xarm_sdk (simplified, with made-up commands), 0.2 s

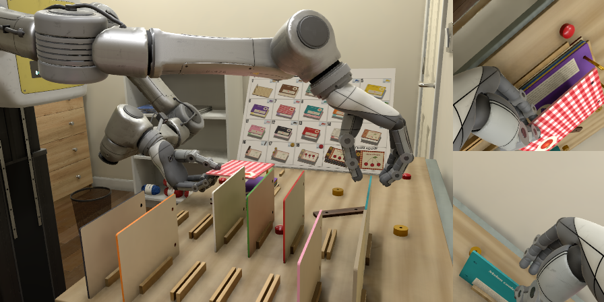R 891 -159 992, 0 0 -100, 100 9 0, 24, tips 15 31 134, 25 71 136, 7 71 135, -12 72 131. L 559 -16 925, 100 -1 2, -2 -6 100, 0, tips 17 -42 134, 25 -57 136, 7 -56 134, -11 -53 132. Base. Camera 912 -821 1198, -36 90 -25, 93 36 -4
right.set_servo_cartesian([891.3, -158.7, 992.1, -180.0, 0.0, 95.2])
right.set_gripper_position(199)
right.move_thumb(15.3, 30.5, 134.0)
right.move_index(24.8, 71.1, 135.5)
right.move_middle(6.9, 70.8, 134.9)
right.move_ring(-11.9, 71.8, 131.0)
left.set_servo_cartesian([559.1, -15.6, 925.4, 88.7, -3.4, 89.8])
left.set_gripper_position(0)
left.move_thumb(17.2, -42.1, 134.0)
left.move_index(25.2, -57.5, 135.7)
left.move_middle(6.8, -55.8, 134.3)
left.move_ring(-11.2, -52.7, 131.7)
base.move(0.0, 0.0, 0.0)

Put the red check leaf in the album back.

right.set_servo_cartesian([890.6, -158.7, 991.4, -180.0, 0.1, 95.2])
right.move_thumb(15.6, 30.5, 134.0)
right.move_index(24.8, 71.2, 135.6)
left.set_servo_cartesian([559.1, -15.7, 925.5, 88.6, -3.4, 89.7])
left.set_gripper_position(3)
left.move_thumb(16.2, -57.3, 128.7)
left.move_index(22.7, -48.4, 131.7)
left.move_middle(6.5, -53.4, 133.1)
left.move_ring(-11.1, -50.3, 130.7)
base.move(0.0, 0.1, 0.0)
